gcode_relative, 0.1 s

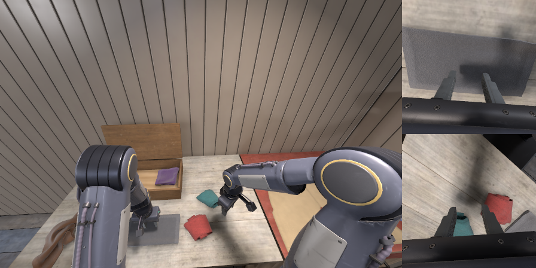R 362 -151 182, 0 0 -100, -64 77 0, 43. L 375 216 59, 0 0 -100, 0 100 0, 45. Base. Camera 61 -7 795, 83 -6 -56, -8 -100 0

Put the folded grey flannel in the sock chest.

T2 G91 G1 X-0.9 Y-0.6 Z-8.9 A0.0 B0.0 C0.0 S45.2
